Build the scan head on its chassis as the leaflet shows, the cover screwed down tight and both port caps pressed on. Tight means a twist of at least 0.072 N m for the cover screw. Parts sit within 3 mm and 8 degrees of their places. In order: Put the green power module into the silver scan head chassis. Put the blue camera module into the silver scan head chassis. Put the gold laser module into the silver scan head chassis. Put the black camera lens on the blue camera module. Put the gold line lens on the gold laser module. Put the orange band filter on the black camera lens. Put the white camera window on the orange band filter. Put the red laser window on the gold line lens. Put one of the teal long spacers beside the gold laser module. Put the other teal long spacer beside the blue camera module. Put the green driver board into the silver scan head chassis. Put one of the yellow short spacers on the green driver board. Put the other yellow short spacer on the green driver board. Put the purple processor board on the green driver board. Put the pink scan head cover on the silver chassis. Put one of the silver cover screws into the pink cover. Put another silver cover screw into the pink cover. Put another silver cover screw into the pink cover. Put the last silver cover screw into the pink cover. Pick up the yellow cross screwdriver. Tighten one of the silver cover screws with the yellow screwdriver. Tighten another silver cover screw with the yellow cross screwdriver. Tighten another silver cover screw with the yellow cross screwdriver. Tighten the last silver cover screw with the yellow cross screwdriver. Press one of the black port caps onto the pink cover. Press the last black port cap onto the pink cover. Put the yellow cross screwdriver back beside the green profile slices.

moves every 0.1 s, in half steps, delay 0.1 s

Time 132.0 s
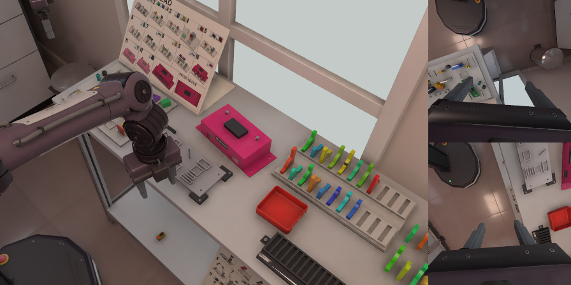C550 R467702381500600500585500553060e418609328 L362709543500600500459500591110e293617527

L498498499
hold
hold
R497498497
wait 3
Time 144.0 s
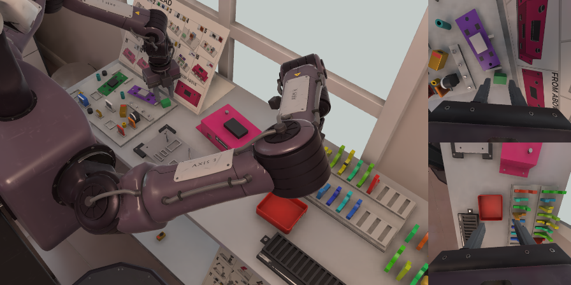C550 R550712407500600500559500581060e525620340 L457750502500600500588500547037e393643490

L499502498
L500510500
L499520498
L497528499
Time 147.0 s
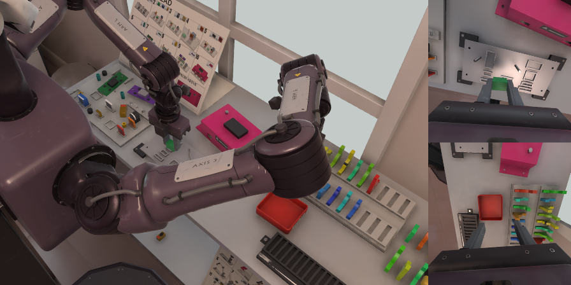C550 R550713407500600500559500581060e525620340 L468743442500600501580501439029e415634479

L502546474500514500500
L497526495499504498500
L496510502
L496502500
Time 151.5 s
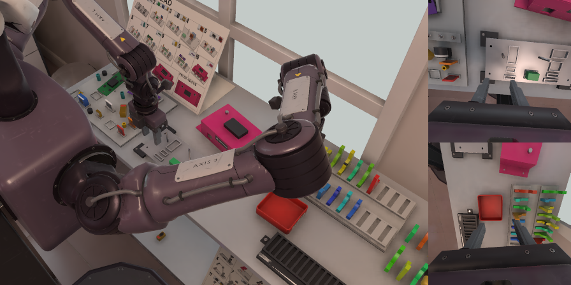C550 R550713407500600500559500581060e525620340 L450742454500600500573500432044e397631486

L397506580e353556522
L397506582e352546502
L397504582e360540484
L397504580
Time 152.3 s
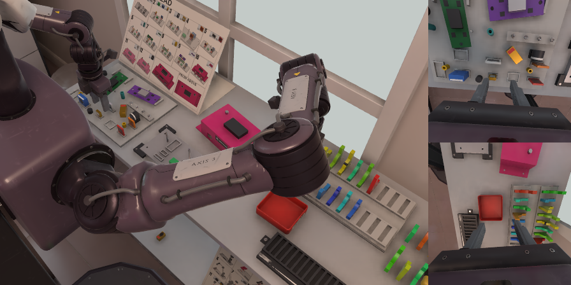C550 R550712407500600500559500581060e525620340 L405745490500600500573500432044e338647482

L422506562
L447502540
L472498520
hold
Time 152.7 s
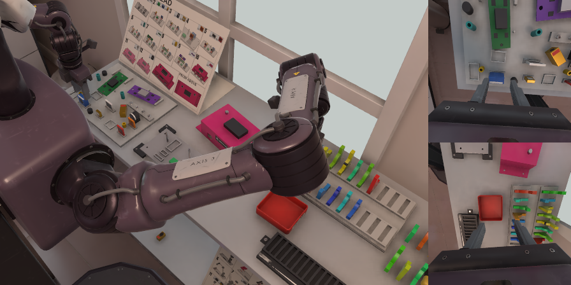C550 R550712408500600500559500581060e525620340 L389747504500600500573500432044e326651474

L499498498
hold
hold
hold
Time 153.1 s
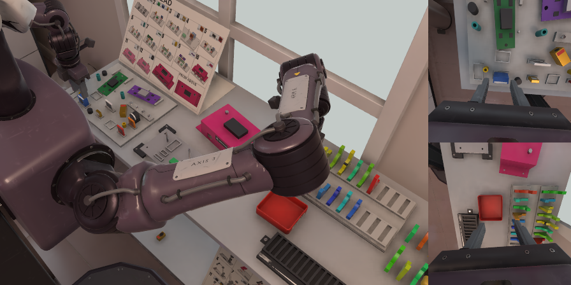C550 R550712408500600500559500581060e525620340 L387746505500600500573500432044e326651474

hold
L501498497
L503498496
L503498496
hold
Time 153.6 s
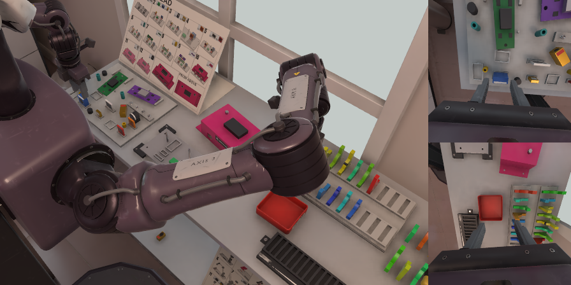C550 R550712408500600500559500581060e525620340 L388746504500600500573500432044e326651474

hold
L500504496
L499514494
L497528495
L499536498
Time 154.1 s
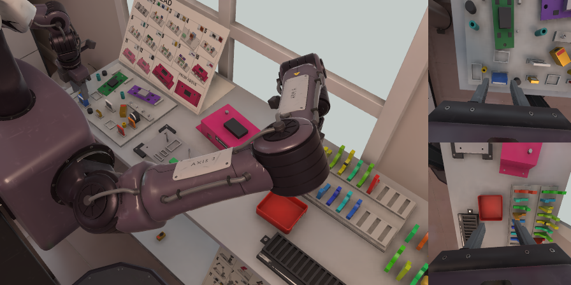C550 R550712407500600500559500581060e525620340 L388748504500600500573500432044e326651475

L499532498
L499520498
hold
L501500497
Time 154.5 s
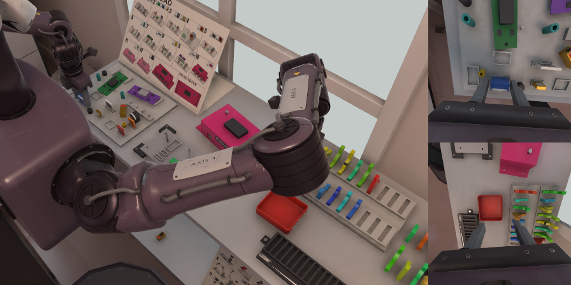C550 R550712408500600500559500581060e525620340 L388755504500600500573500432044e328651476

L501498497500500500460
L499498498500500500460
L499498498500500500460
hold
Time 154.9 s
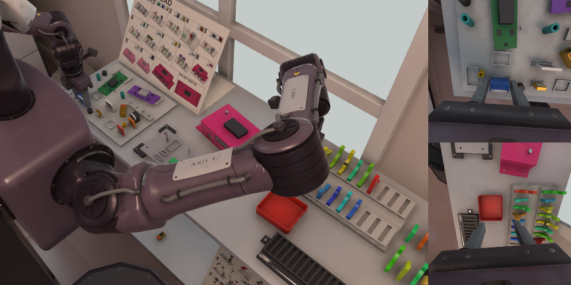C550 R550712407500600500559500581060e525620340 L388755504500600500573500432044e329651476

L499498498500500500490
L499498498500500500490
L499498498500500500490
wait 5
L501484497
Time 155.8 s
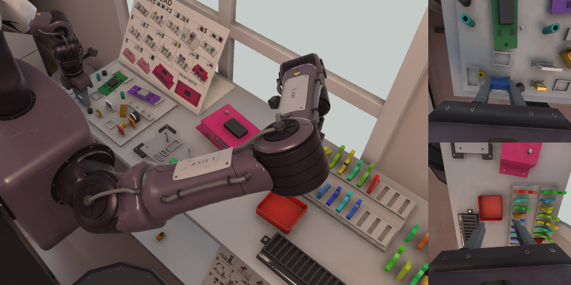C550 R550712408500600500559500581060e525620340 L388755504500600500573500432035e329651476

L500466496
L502442495
L510426490
L534434475
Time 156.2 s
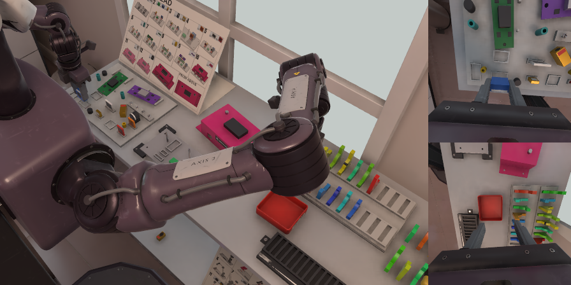C550 R550712408500600500559500581060e525620340 L388746504500600500573500432035e326651474

L561454458
L588476444
L605492433500500500500
L611498427
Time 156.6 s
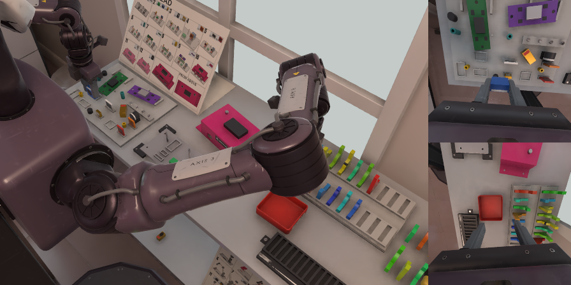C550 R550712408500600500559500581060e525620340 L403738494499600500573500432035e333648479

L611498427
L609498428
L609498428
L611498427e635490519
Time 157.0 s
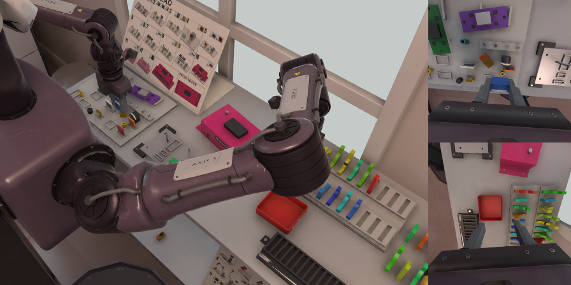C550 R550712407500600500559500581060e525619340 L428738479499600500573500432035e356645490

L611498427e644476502
L610498430e639476489
L610498430e634486476
L609498428e631486462
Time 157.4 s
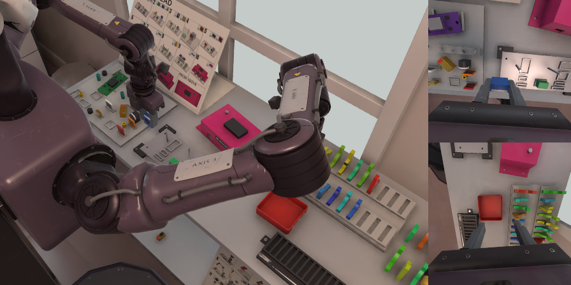C550 R550713407500600500559500581060e525620340 L453738463499600500573500432035e387641491

L607496429e624492452
L607498429e615502443
L604502431
L591514440
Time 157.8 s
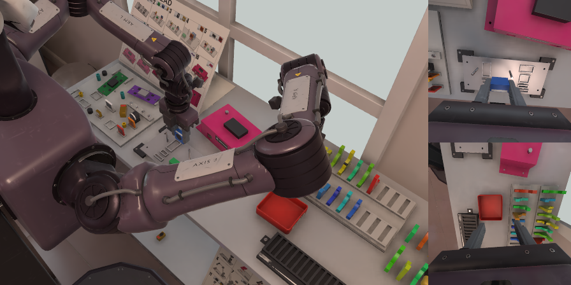C550 R550713407500600500559500581060e525619340 L477738447499600500573501432035e414639481

L574528451
L544544472
L517554489
L500544500
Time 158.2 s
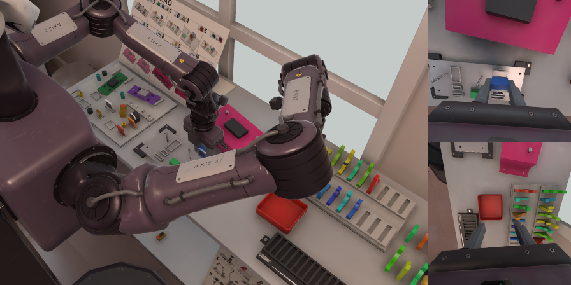C550 R551713407500600501559500581060e525619340 L491746438499600500573501432035e430645468

L496526502
L496510502
hold
hold
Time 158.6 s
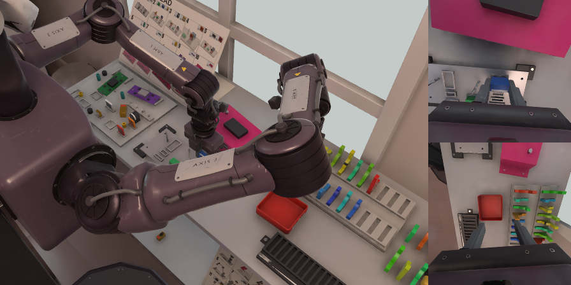C550 R550712407500600500559500581060e525619340 L491751438500600500573500432035e431649467

hold
hold
hold
L494498501
L494498501
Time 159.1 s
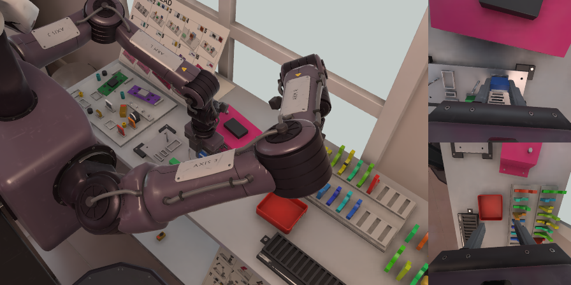C550 R550713407500600500559500581060e525619340 L492751438500600500573500432035e431649467

hold
hold
L496500500
L496502500
L496504500
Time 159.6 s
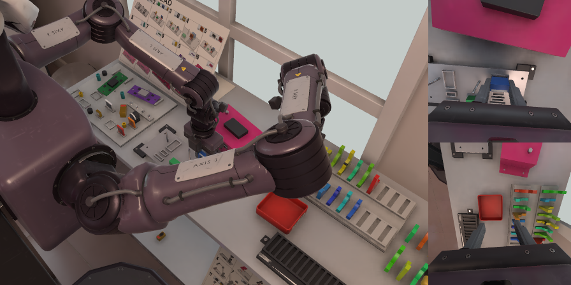C550 R550713407500600500559500581060e525619340 L491751438500600500573500432035e431649468

L497506499
L497508499
L497508499
L496508500501500502500
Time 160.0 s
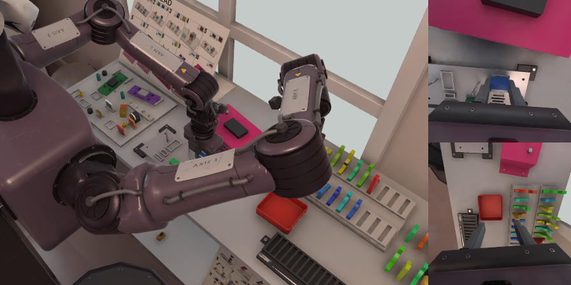C550 R550713407500600500559500581060e525619340 L491753438500600500573500432035e431650467

L496506500
L496504500
hold
hold
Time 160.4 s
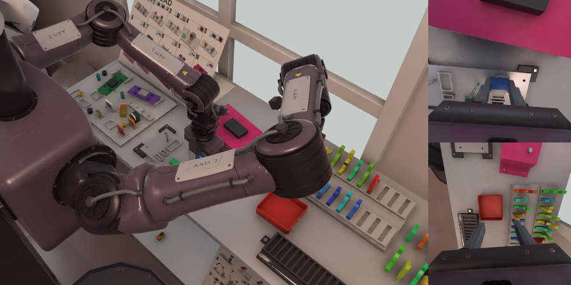C550 R550712407500600500559500581060e525619340 L491754438499600500573501432035e432651467

L496500502500500500510
L496500502500500500507
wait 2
L497500499
hold
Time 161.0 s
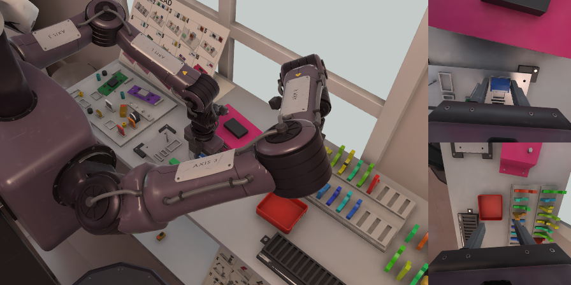C550 R550713407500600500559500581060e525619340 L491754439499600500573501432045e431651467

hold
hold
hold
hold
L496484500
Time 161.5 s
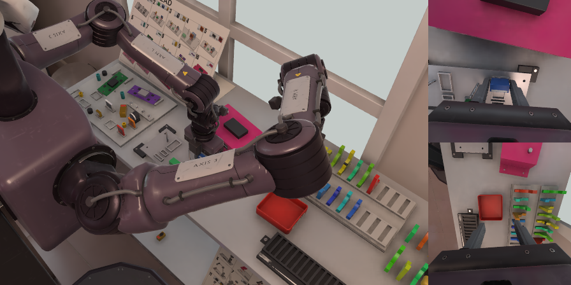C550 R550713407500600500559500581060e525619340 L491754438499600500573501432042e432651467

L496464500
L495442503
L488432507499504498500
L464450526498512496500e462462534
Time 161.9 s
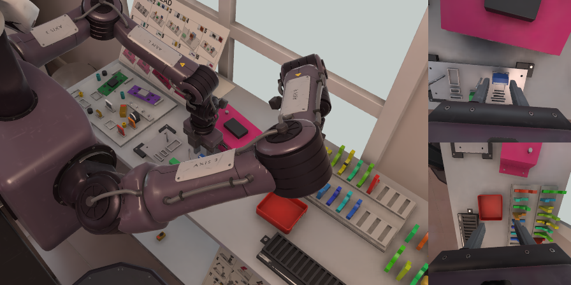C550 R550713407500600500559500581060e525619340 L491745439500600500573500432042e430647468

L435478548500520496512
L411494570501528493500
L395498583502534490500
L388498587502536490500
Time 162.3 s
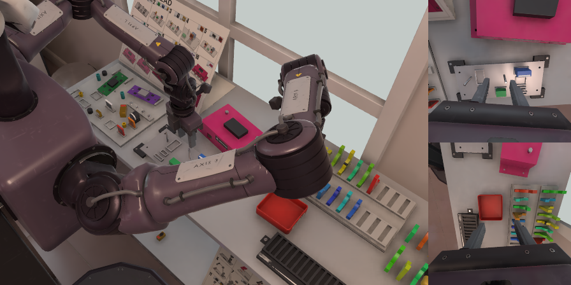C550 R550713407500600500559500581060e525619340 L476741451504600500560497420042e416640479

L389498584502536492500e370482545
L390498583504536491500e362482531
L392498583504536491500e348504520
L390500583504534491500e342526505
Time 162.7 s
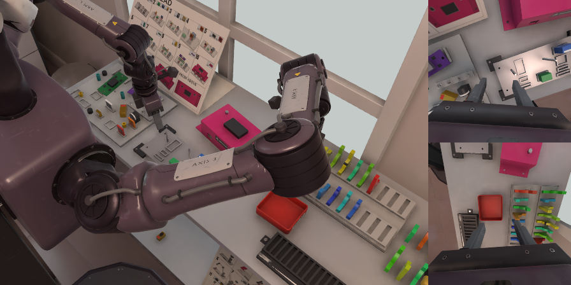C550 R550712407500600500559500581060e525619340 L452740470512599500535496407054e386636490

L390506586506534490500e343540486
L397526582506534490500e359548473
L406544571505530493500e393550469
L435532548504520495500
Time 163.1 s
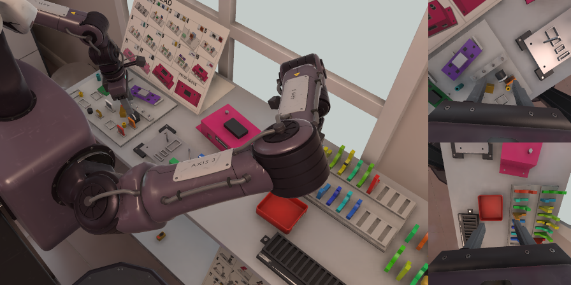C550 R550712407500600500559500581060e525620340 L429744488519598500511498401054e351644488

L466512525504512498500
L489502508
hold
hold
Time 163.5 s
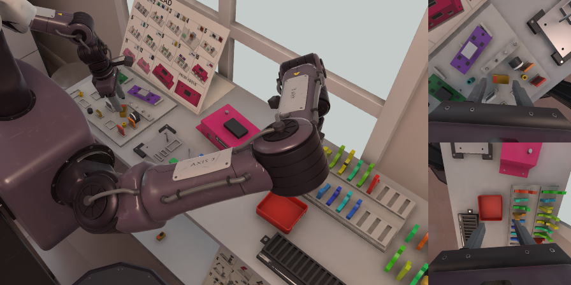C550 R550712408500600500559500581060e525620340 L423748494521598500503499400054e341648484

hold
hold
hold
L501498497
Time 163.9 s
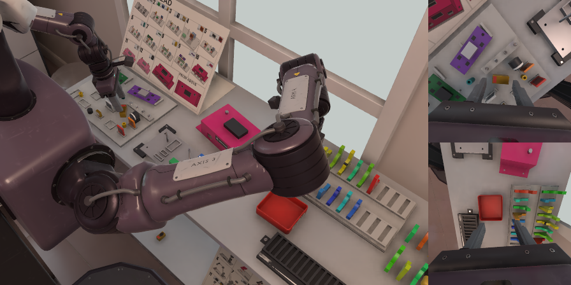C550 R550712407500600500559500581060e525620340 L423748494521598500503499400054e341648484

L503498496
hold
hold
hold
L498504496
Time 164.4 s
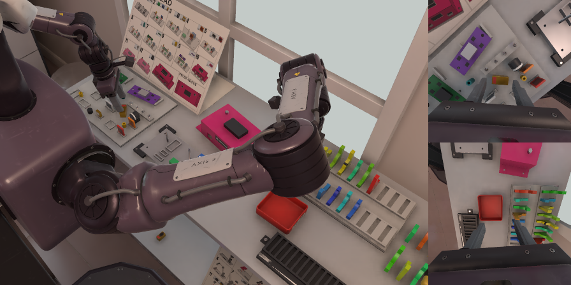C550 R550712407500600500559500581060e525620340 L423748493521598500503499400054e341648484

L499512494502498499500
L500524496
L499532498
L499528498
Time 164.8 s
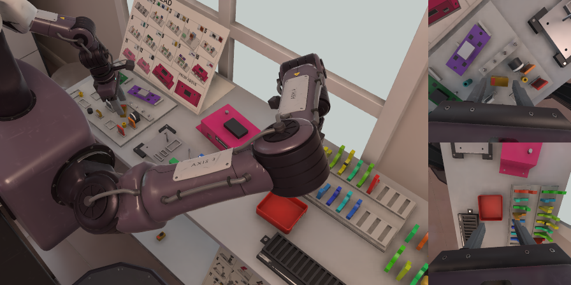C550 R550712407500600500559500581060e525620340 L423752493521598501504500400054e342649485

Re501502506 L499518498e509514504
hold
hold
L499498498
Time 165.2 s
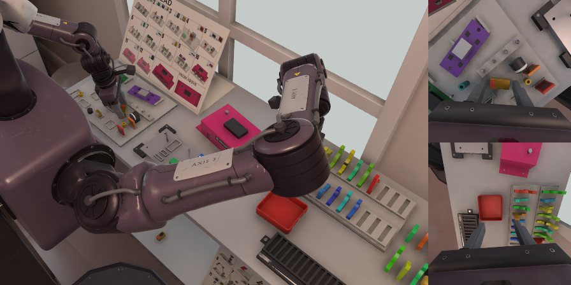C550 R550712408500600500559500581060e525620340 L423755493521598501504500400054e343651485

L499500498500500500460
L499500498500500500460
L499498498500500500460
L499498498500500500460
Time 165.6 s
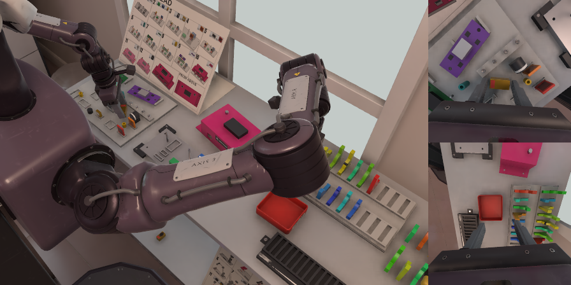C550 R550712407500600500559500581060e525620340 L423755493521598501504500400042e343651485

L499498498500500500490
L499498498500500500490
L499498498500500500490
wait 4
L499484498
L500468496
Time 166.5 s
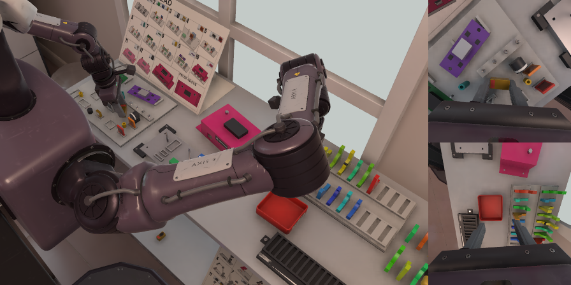C550 R550712407500600500559500581060e525620340 L423755493521598501504500400039e343651485

L505444493500490500500
L513426486500480500500
L524434478500462500500
L537454471500446500500
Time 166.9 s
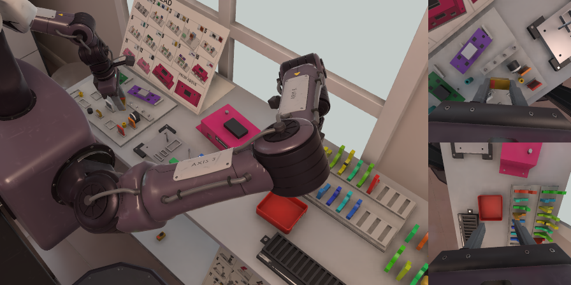C550 R550712408500600500559500581060e525620340 L424744492521598502511500401039e341649484

L546474467500436500500
L546490464500432500500e580490530
L545498462500430500500e592488528
L544498463502430499500
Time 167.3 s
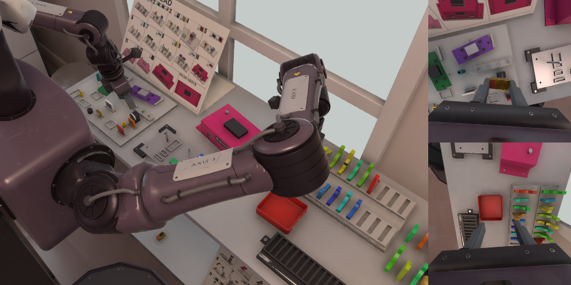C550 R550712407500600500559500581060e525620340 L434738485518598511554500416039e352647489

L544498463502430499500
L543498461500430500500e611488509
L543498461500432500500e619470498
L543496461500432500500e617452485
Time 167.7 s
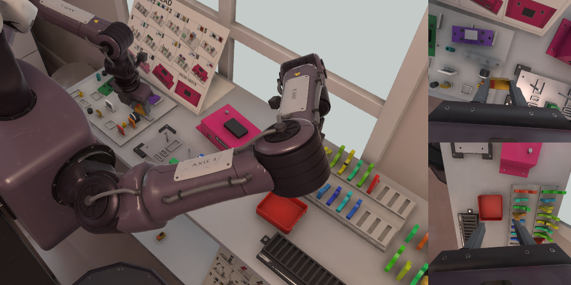C550 R550712407500600500559500581060e525620340 L443738477510598519589500455039e374645492

L543496461500430500500e612458476
L541496462500428500500e604468469
L540498460499430498500e596466460
L540500460499430498500e589472455
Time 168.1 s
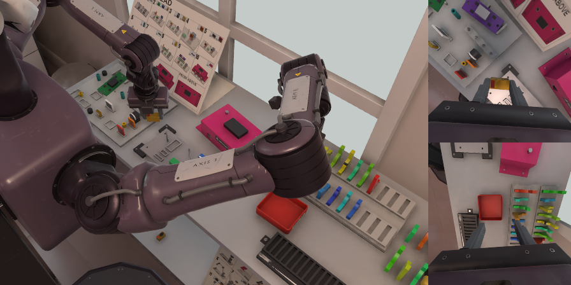C550 R550712407500600500559500581060e525619340 L453738469498598522600500506039e398636487

L541498462502430499500e578490459
L541500462502432499500e569494459
L534514466499442498500e556510465
L527530474499454498500e542530477
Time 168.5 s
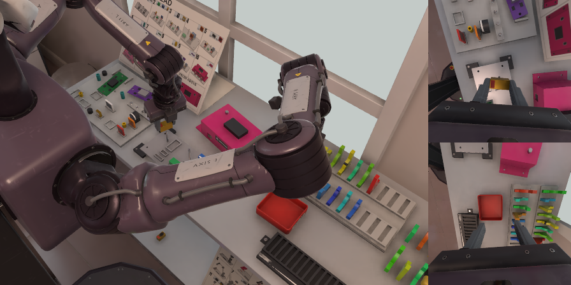C550 R550712407500600500559500581060e525620340 L463738460488598519584500555039e416632478

L514548484499472498500e533540485
L503554494500488500500
L499542498
L497524499
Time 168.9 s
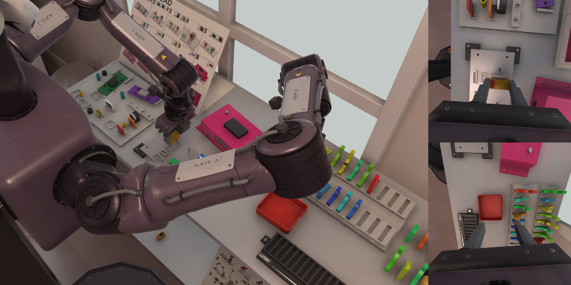C550 R550713407500600500559500581060e525620340 L467748456484598515568500573039e423639474

L496508500
hold
L497498499
hold
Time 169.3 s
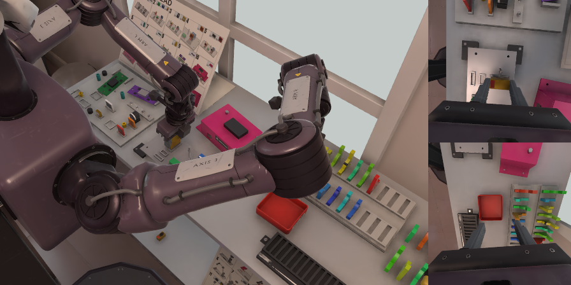C550 R550712407500600500559500581060e525620340 L467751456484598515568500573039e424642474

hold
hold
L496498500
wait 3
L496500502499498498500
L496502500499496498500
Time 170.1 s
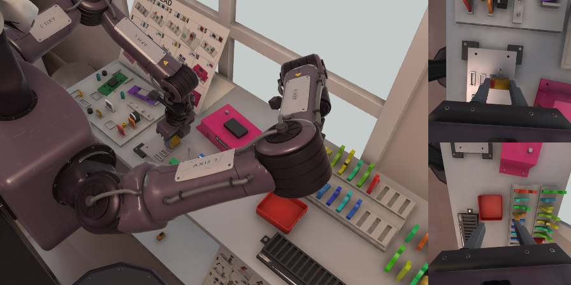C550 R550713407500600500559500581060e525620340 L467751457484598515568500573039e424642474

L496504500
L496506500
L497508499
L497508499
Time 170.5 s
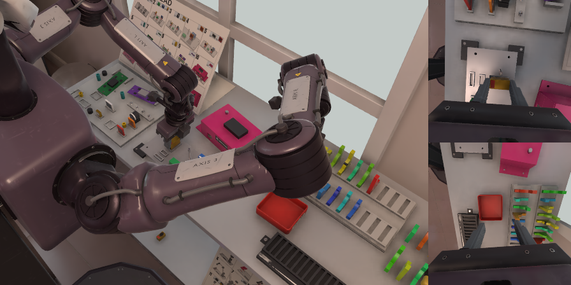C550 R550713407500600500559500581060e525620340 L467753457485598514567500574039e423642474

L496508500
L496508500
hold
hold
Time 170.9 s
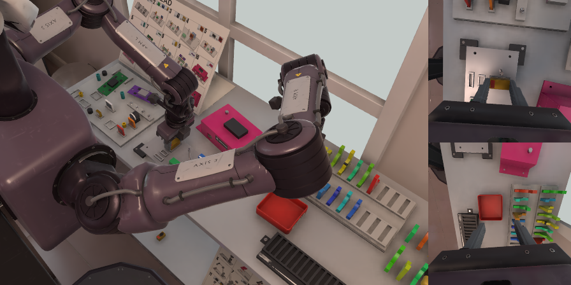C550 R550713407500600500559500581060e525620340 L467754456485598514567500574039e424644474

L498502501502500499510
L498502501502500499507
hold
hold
hold
